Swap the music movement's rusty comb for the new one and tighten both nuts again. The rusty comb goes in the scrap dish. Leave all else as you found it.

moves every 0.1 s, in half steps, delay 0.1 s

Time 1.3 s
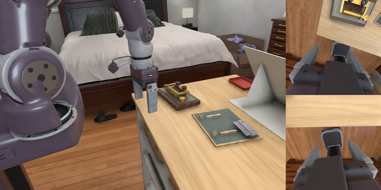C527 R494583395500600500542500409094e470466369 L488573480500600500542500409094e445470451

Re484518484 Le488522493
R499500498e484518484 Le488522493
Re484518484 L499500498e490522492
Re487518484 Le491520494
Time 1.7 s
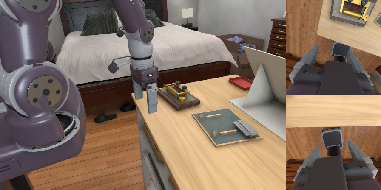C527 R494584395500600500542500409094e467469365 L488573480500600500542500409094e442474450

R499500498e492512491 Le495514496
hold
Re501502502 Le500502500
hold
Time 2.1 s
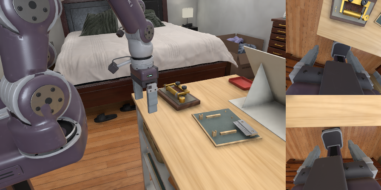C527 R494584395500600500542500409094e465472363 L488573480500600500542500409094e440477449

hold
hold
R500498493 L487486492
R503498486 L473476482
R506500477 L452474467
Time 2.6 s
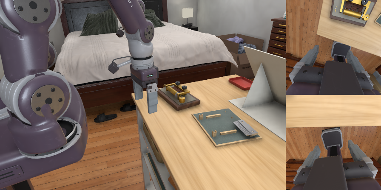C527 R494584394500600500542500409094e465472363 L488573480500600500542500409094e439476448

R508500468 L433482453
R508500466 L422490444
R508498466 L420498441
R506500472 L428508450
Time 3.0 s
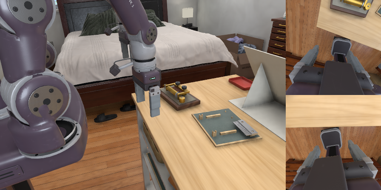C527 R496584388500600500542500409094e465471359 L473569470501600500542500409094e426468439

R504500481 L443516461498502501500
R501500490 L463520474
R501498497 L478518486
L490510492
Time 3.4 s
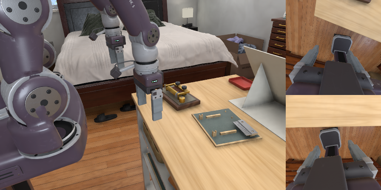C527 R497584385500600500542500409094e465471358 L463572463501600500542500409094e421467436

hold
hold
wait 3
R498498497
hold
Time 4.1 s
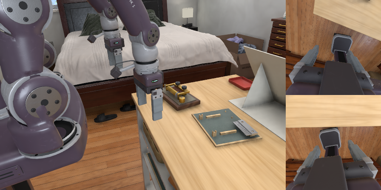C527 R497584385500600500542500409094e465471358 L463573462500600500542500409094e421467436

hold
hold
B500502499
B500507495
L497498499 B500516488
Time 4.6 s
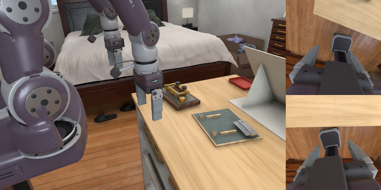C527 R497584385500600500542500409094e465471358 L463573462500600500542500409094e421467436

B500525482
L496500505500500500500 B500533476
B500541471
B500548465
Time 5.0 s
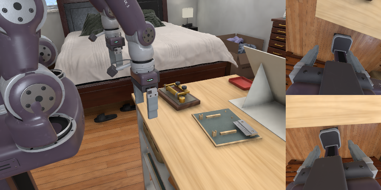C527 R493584389500600500538500407094e460471364 L463573468500600500537500407094e420467444

B500555460
B500560456
B501565453
B501569451
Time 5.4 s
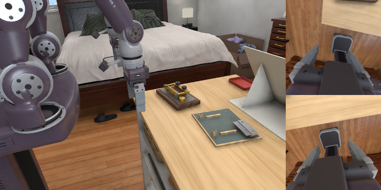C527 R484584401500600500526500403094e447471383 L464573483500600500525500403094e419467468

B502572449
B502573447
B502574446
B501574446
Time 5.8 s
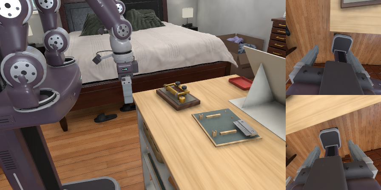C527 R476584417500600500511500401094e436471405 L469573502500600500510500401094e422467493

B501572448
B501570450
B501567452
B501562455
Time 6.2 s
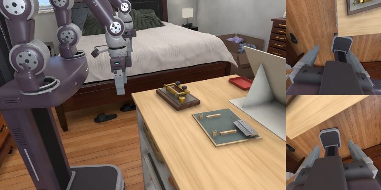C527 R471584433500600500498500400094e431471422 L474573517500600500497500400094e426467512

B501556459
B501550464
B500543469
L498498497 B500536474
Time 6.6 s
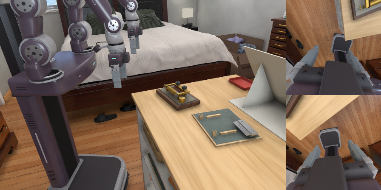C527 R468584447500600500486500401094e427471441 L482573530500600500485500401094e433467531

B500527480
B500519486
B500510492
B499507492
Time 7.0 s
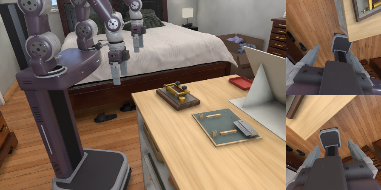C527 R467584454500600500479500402094e426471452 L487573537500600500479500402094e438467541

B498514481
B497527463
B496537449
B495541443
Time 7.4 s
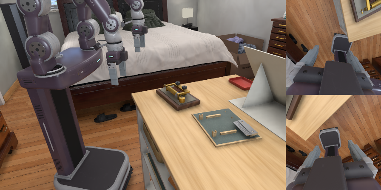C527 R465584454500600501474501403094e424471455 L489573535500600501473501404094e440467544

B496538447
B497529460
B498515479
hold
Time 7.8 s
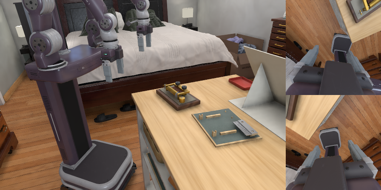C527 R460583462500600500460499408094e419471466 L496573539500600500459500409094e448467551

hold
hold
hold
hold
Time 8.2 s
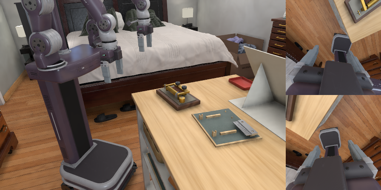C527 R459584460500600500459500409094e419471467 L496573537500600500458500409094e449467551

hold
hold
hold
B500501499
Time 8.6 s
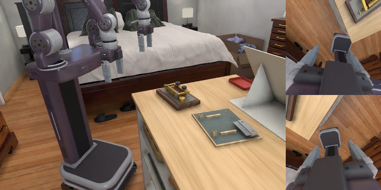C527 R460584461500600500459500409094e419471467 L496573537500600500458500409094e449467552

B500505493
B499511485
B498518475
B498524466
